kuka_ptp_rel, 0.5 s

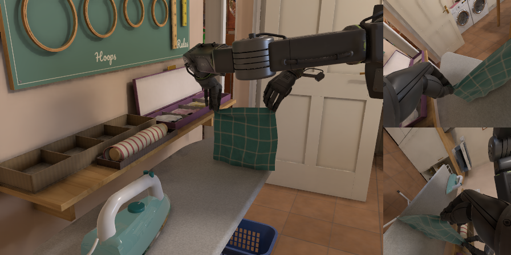R joints 77 25 -90 130 45 -65 18, 370 70 1106, 37 -3 -93, 8 100 0, 0, tips 12 36 105, 18 40 105, 4 42 105, -11 38 102, -23 40 92. L joints 81 31 -87 72 115 -65 -51, 563 80 1088, -11 -1 -99, -9 100 0, 0, tips 12 -35 105, 14 -46 106, 2 -38 105, -10 -39 102, -24 -40 92. Torso joints 870. Base. Camera 89 1080 1366, 47 -83 -30, -87 -50 0

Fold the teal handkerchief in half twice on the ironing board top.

R: PTP_REL {A1 -0.21, A2 -4.62, A3 -0.20, A4 -4.58, A5 2.78, A6 -1.00, A7 0.26}
L: PTP_REL {A1 -2.11, A2 1.77, A3 1.72, A4 -1.62, A5 1.68, A6 -0.49, A7 -4.40}
